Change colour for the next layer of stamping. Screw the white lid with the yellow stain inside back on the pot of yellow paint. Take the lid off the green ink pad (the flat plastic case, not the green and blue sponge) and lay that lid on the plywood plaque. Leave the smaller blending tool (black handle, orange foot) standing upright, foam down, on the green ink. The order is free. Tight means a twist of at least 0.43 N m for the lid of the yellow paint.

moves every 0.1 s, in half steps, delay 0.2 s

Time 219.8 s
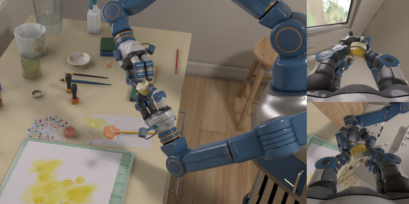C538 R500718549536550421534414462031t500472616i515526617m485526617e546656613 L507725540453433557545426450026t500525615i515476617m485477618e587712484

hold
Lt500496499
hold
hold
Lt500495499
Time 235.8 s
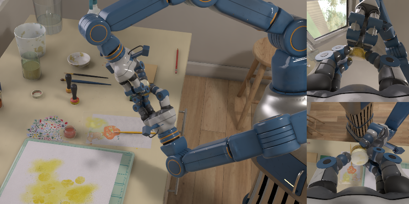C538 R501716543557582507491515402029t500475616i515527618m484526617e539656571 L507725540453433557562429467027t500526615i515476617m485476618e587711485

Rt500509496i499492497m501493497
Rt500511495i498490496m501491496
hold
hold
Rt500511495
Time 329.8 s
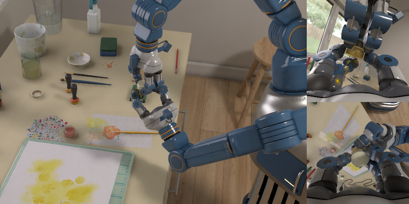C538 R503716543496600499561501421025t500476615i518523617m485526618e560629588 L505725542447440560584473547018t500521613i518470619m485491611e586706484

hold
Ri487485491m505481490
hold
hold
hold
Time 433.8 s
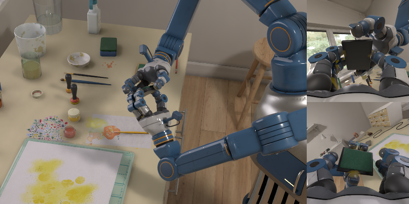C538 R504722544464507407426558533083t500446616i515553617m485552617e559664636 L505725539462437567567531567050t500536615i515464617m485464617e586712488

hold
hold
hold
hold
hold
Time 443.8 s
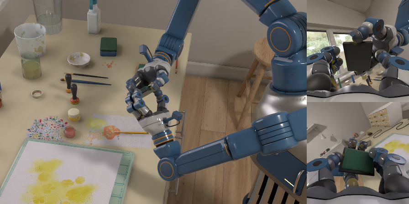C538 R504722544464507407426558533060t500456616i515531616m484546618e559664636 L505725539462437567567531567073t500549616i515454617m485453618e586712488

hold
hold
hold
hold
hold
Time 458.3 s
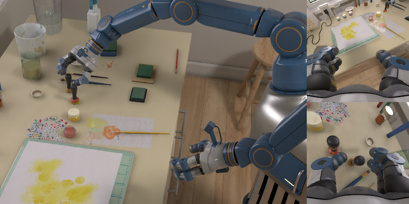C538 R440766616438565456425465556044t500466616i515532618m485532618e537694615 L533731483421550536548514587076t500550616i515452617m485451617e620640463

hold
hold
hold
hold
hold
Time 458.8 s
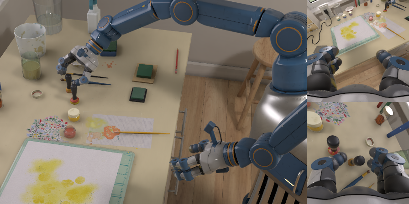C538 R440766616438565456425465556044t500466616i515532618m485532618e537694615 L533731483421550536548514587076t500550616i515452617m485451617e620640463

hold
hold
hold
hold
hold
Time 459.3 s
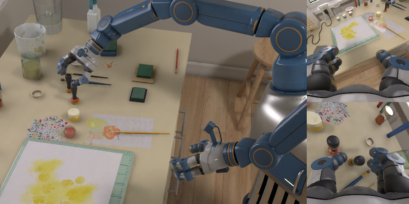C538 R440766616438565456425465556044t500466616i515532618m485532618e537694615 L533731483421550536548514587076t500550616i515452617m485451617e620640463

hold
hold
hold
hold
hold
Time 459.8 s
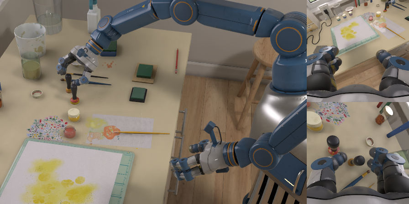C538 R440766616438565456425465556044t500466616i515532618m485532618e537694615 L533731483421550536548514587076t500550616i515452617m485451617e620640463

hold
hold
hold
hold
hold
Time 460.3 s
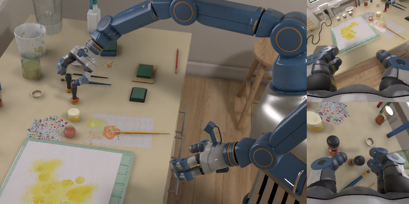C538 R440766616438565456425465556044t500466616i515532618m485532618e537694615 L533731483421550536548514587076t500550616i515452617m485451617e620640463

hold
hold
hold
hold
hold
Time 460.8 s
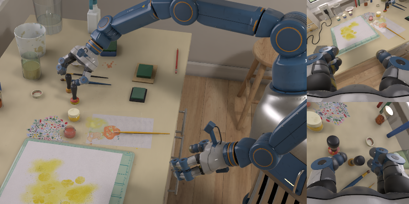C538 R440766616438565456425465556044t500466616i515532618m485532618e537694615 L533731483421550536548514587076t500550616i515452617m485451617e620640463

hold
hold
hold
hold
hold
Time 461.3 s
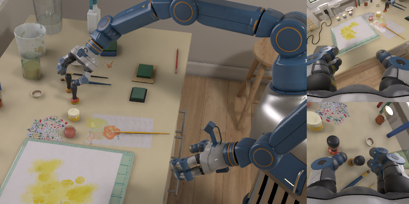C538 R440766616438565456425465556044t500466616i515532618m485532618e537694615 L533731483421550536548514587076t500550616i515452617m485451617e620640463

hold
hold
hold
hold
hold
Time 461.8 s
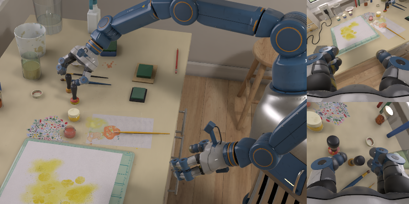C538 R440766616438565456425465556044t500466616i515532618m485532618e537694615 L533731483421550536548514587076t500550616i515452617m485451617e620640463

hold
hold
hold
hold
hold
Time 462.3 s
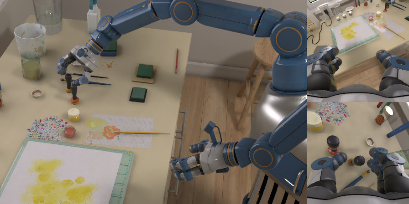C538 R440766616438565456425465556044t500466616i515532618m485532618e537694615 L533731483421550536548514587076t500550616i515452617m485451617e620640463

hold
hold
hold
hold
hold
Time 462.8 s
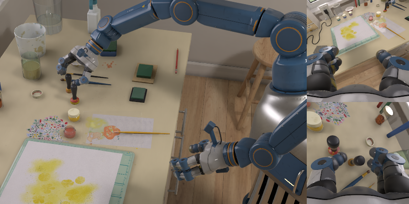C538 R440766616438565456425465556044t500466616i515532618m485532618e537694615 L533731483421550536548514587076t500550616i515452617m485451617e620640463

hold
hold
hold
hold
hold
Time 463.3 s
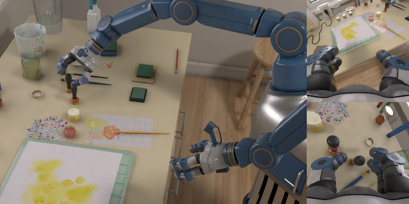C538 R440766616438565456425465556044t500466616i515532618m485532618e537694615 L533731483421550536548514587076t500550616i515452617m485451617e620640463

hold
hold
hold
hold
hold
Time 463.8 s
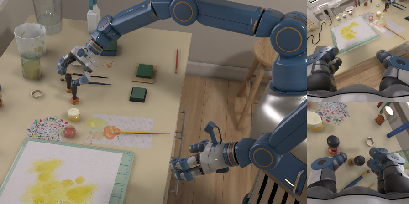C538 R440766616438565456425465556044t500466616i515532618m485532618e537694615 L533731483421550536548514587076t500550616i515452617m485451617e620640463

hold
hold
hold
hold
hold
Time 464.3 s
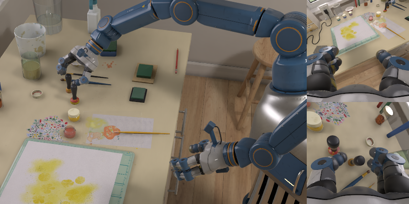C538 R440766616438565456425465556044t500466616i515532618m485532618e537694615 L533731483421550536548514587076t500550616i515452617m485451617e620640463

hold
hold
hold
hold
hold
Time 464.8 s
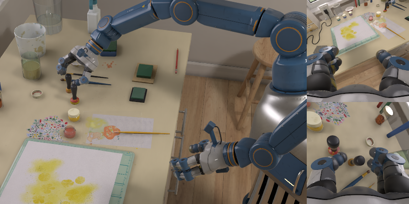C538 R440766616438565456425465556044t500466616i515532618m485532618e537694615 L533731483421550536548514587076t500550616i515452617m485451617e620640463

hold
hold
hold
hold
hold
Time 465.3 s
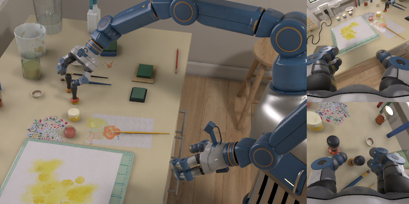C538 R440766616438565456425465556044t500466616i515532618m485532618e537694615 L533731483421550536548514587076t500550616i515452617m485451617e620640463

hold
Rt500502500i500497500m500496500
Rt500508500i500491500m500491500
Rt500512500i500487500m500486500
R498498500t500512500i500487500m500486500
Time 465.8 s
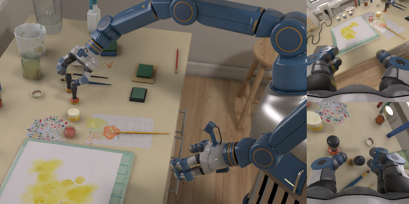C538 R440766616438565456425465556043t500466616i515532618m485532618e537694615 L533731483421550536548514587076t500550616i515452617m485451617e620640463

Rt500513500i500486499m500487499
R500500500t500508500i500493499m500492499
Rt500504500i500493499
Rt500502498i500498498m500495497
Rt500504496i500497497m500492495
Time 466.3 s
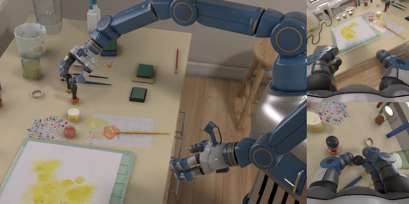C538 R439766616438565456425465556015t500480617i515517618m485518619e537694615 L533731483421550536548514587076t500550616i515452617m485451617e620640463

Rt500507495i500496497m500490495
hold
Rm502491496
hold
Rm502490495
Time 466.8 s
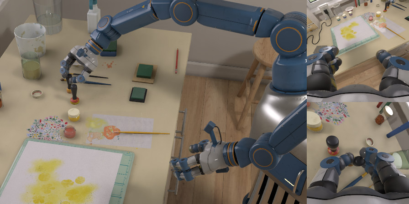C538 R439766616438565456425465556011t500481615i515512615m484518618e537694615 L533731483421550536548514587076t500550616i515452617m485451617e620640463

R498500500
hold
R500500500
hold
hold
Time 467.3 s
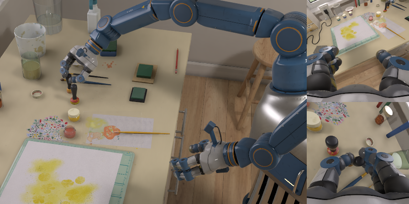C538 R439766616438565456425465556010t500482615i515511614m483518618e537695614 L533731483421550536548514587076t500550616i515452617m485451617e620640463

hold
hold
hold
Rt500505498m503490495
hold
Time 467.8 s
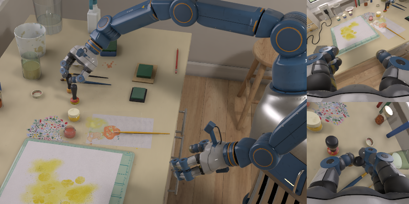C538 R439766616438565456425465556010t500482615i515511614m483518618e537695614 L533731483421550536548514587076t500550616i515452617m485451617e620640463

hold
hold
hold
hold
hold
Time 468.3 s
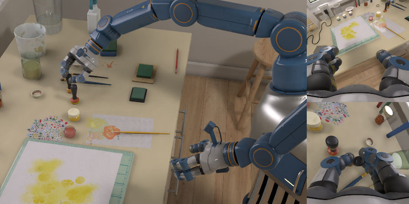C538 R439766616438565456425465556010t500482615i515511614m484518618e537695614 L533731483421550536548514587076t500550616i515452617m485451617e620640463

hold
Rm504489495
hold
hold
hold
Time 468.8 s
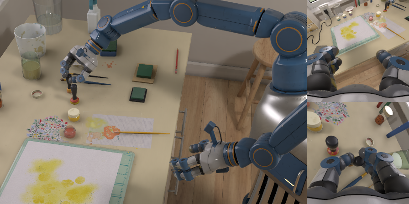C538 R439766616438565456425465556010t500482615i515511614m484518618e537695614 L533731483421550536548514587076t500550616i515452617m485451617e620640463

hold
hold
hold
hold
hold
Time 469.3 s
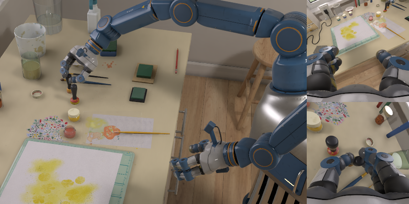C538 R439766616438565456425465556010t500482615i515511614m484518619e537695614 L533731483421550536548514587076t500550616i515452617m485451617e620640463

hold
hold
hold
hold
hold
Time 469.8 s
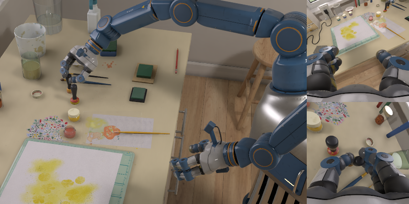C538 R439766616438565456425465556010t500482615i515511614m484518619e537695614 L533731483421550536548514587076t500550616i515452617m485451617e620640463

Rm504489494
hold
hold
hold
hold
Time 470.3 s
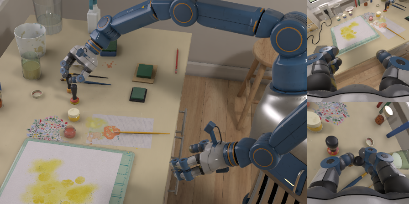C538 R439766616438565456425465556010t500482615i515511614m484518619e537695614 L533731483421550536548514587076t500550616i515452617m485451617e620640463

hold
hold
hold
hold
hold
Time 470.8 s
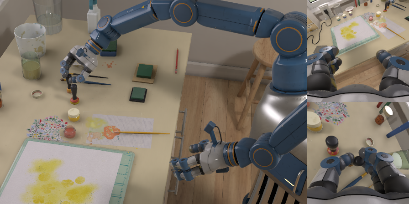C538 R439766616438565456425465556010t500482615i515511614m484518619e537695614 L533731483421550536548514587076t500550616i515452617m485451617e620640463

hold
Rt499504498m504488493
hold
hold
hold
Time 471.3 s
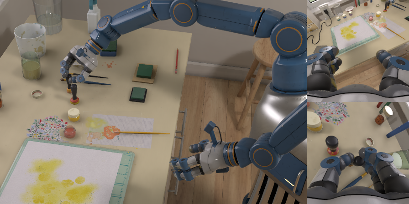C538 R439766616438565456425465556010t500482615i515511614m484518619e537695614 L533731483421550536548514587076t500550616i515452617m485451617e620640463

hold
hold
hold
hold
hold
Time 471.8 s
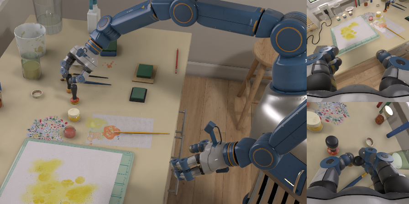C538 R439766616438565456425465556011t500481615i515511614m485517618e537695614 L533731483421550536548514587076t500550616i515452617m485451617e620640463

hold
hold
hold
hold
hold
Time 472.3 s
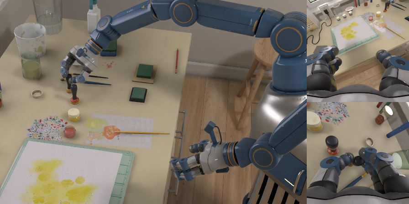C538 R439766616438565456425465556011t500481615i515511614m485517618e537695614 L533731483421550536548514587076t500550616i515452617m485451617e620640463

hold
hold
hold
hold
hold
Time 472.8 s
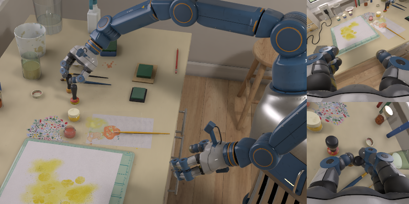C538 R439766616438565456425465556011t500481615i515511614m485517618e537695614 L533731483421550536548514587076t500550616i515452617m485451617e620640463

hold
hold
hold
hold
hold
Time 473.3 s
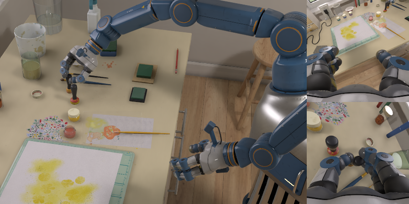C538 R439766616438565456425465556011t500481615i515511614m485517618e537695614 L533731483421550536548514587076t500550616i515452617m485451617e620640463

hold
hold
hold
hold
hold
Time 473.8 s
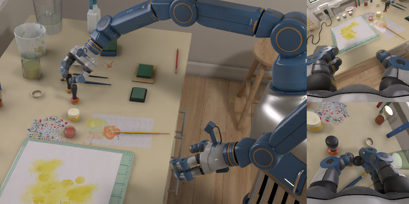C538 R439766616438565456425465556011t500481615i515511614m485517618e537695614 L533731483421550536548514587076t500550616i515452617m485451617e620640463

hold
hold
hold
hold
hold
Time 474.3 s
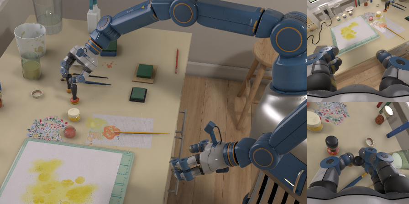C538 R439766616438565456425465556011t500481615i515511614m485517618e537695614 L533731483421550536548514587076t500550616i515452617m485451617e620640463

hold
hold
hold
hold
hold
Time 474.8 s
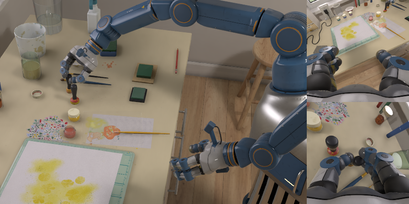C538 R439766616438565456425465556011t500481615i515511614m485517618e537695614 L533731483421550536548514587076t500550616i515452617m485451617e620640463

hold
hold
hold
hold
hold
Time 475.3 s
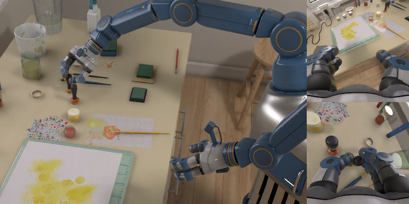C538 R439766616438565456425465556011t500481615i515511614m485517618e537695614 L533731483421550536548514587076t500550616i515452617m485451617e620640463

hold
hold
hold
hold
hold
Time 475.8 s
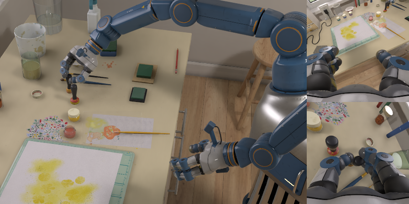C538 R439766616438565456425465556011t500481615i515511614m485517618e537695614 L533731483421550536548514587076t500550616i515452617m485451617e620640463

hold
hold
hold
hold
hold
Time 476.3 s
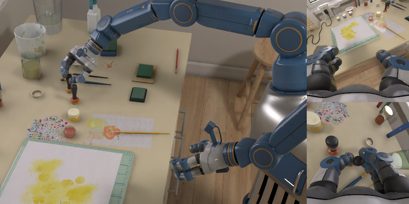C538 R439766616438565456425465556011t500481615i515511614m485517618e537695614 L533731483421550536548514587076t500550616i515452617m485451617e620640463

hold
hold
hold
hold
hold
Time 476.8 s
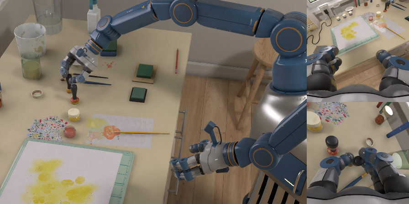C538 R439766616438565456425465556011t500481615i515511614m485517618e537695614 L533731483421550536548514587076t500550616i515452617m485451617e620640463

hold
hold
hold
hold
hold
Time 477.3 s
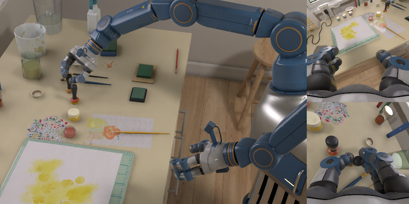C538 R439766616438565456425465556011t500481615i515511614m485517618e537695614 L533731483421550536548514587076t500550616i515452617m485451617e620640463

hold
hold
hold
R502492502
R502482502
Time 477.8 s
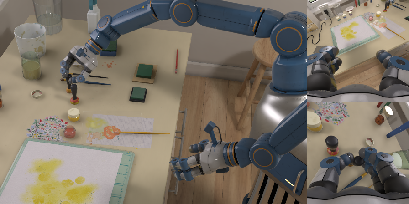C538 R439766616438565456425465556011t500481615i515511614m485517618e537695614 L533731483421550536548514587076t500550616i515452617m485451617e620640463

R507470503
R513462506e513450516
R532458506502502502500
R550460505502504502500
R573468496502506502500
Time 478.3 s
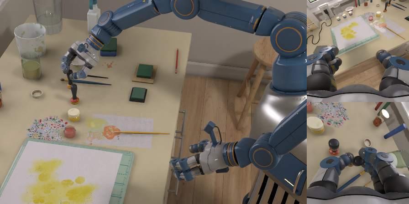C538 R441760616438565456425465556011t500481615i515511614m485517618e538688616 L533731482421550536548514587076t500550616i515452617m485451617e620640463

R590480491502506502500
R600486489504506501500
R604488490505508503500
R604490492504506501500e570448547
R602496492504506501500e562456535
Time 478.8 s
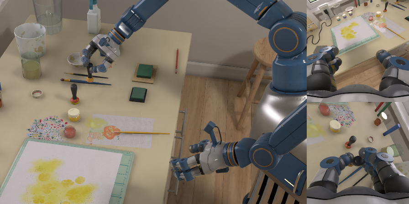C538 R461753616434565462429461559011t500481616i515511614m485517618e551663626 L533731483421550536548514587076t500550616i515452617m485451617e620640463

R592502492502504502500e544464516
R582508492502502502500
R568514495
R560520496500500500500
R553520498
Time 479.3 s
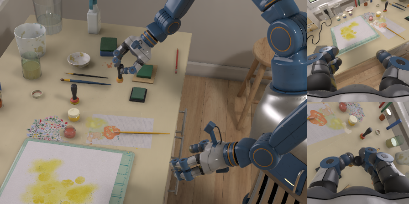C538 R487752614430565469433458561011t500481616i515511614m485517618e565651633 L533731482421550536548514587076t500550616i515452617m485451617e620640463

R544514497
R532510498
R520506498
R510504498
hold
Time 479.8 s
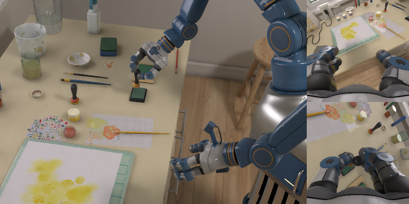C538 R500756613430565469433457561011t500480616i515511614m485517618e567650634 L533731483421550536548514587076t500550616i515452617m485451617e620640463

hold
R500502500499500496500
R500504500497500494500
R500508500497500493500
R500512500496500491500
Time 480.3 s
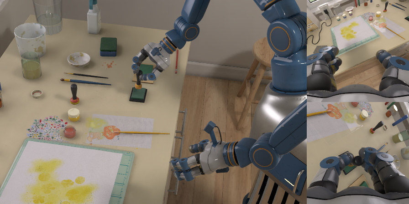C538 R501757613431565469433459561011t500480616i515511614m485517618e567650634 L533731483421550536548514587076t500550616i515452617m485451617e620640463

R498516500497500493500
R498514500499500494500
R500510500499500496500
R500506500
hold
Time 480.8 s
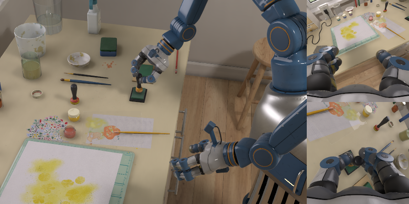C538 R501760613436569467430465562011t500480616i515511614m485517618e567652635 L533731483421550535548514587076t500550616i515452617m485451617e620640463

hold
hold
hold
hold
hold
